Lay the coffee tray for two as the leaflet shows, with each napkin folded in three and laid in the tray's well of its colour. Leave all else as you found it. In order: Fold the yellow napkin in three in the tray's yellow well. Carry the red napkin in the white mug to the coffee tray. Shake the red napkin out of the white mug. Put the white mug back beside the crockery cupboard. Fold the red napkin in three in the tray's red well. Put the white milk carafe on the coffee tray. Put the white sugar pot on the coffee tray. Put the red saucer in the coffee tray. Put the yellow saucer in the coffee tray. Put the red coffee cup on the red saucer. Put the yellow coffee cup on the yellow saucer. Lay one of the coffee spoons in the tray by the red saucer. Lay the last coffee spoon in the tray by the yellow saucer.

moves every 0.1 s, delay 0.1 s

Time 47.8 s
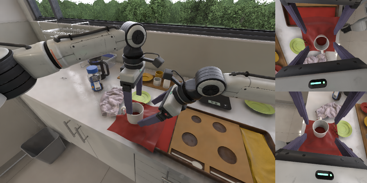C539 R507592324444578528545501589128e614541276 L496585328500600500468500405104e431526291 E497539

R486517505502497502500 L500518500
R488517505 L499519500
R490517505 L500519500
R491516504 L500519500
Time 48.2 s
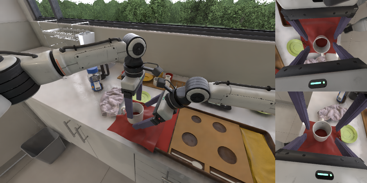C539 R501600326441576527541500591128e610546279 L496593328500600500468500405104e430531292 E497539

R492515504e492504506 L501517499e498505500
R494511503 L500513499
R497506502 L500508500
R499503500
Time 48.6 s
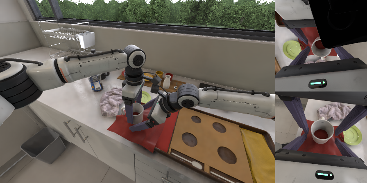C538 R499609336440576526540500592128e609551292 L497603337500600500469500405104e431537300 E497539

hold
hold
hold
L500500500500500500494
hold
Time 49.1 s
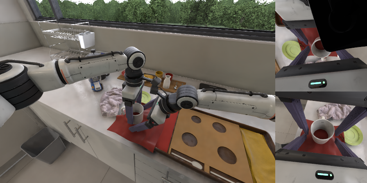C538 R499610336440576526540500592128e609551292 L497603337500600500469500405104e431537300 E497539

hold
L500500500500500500494
hold
L500500500500500500494
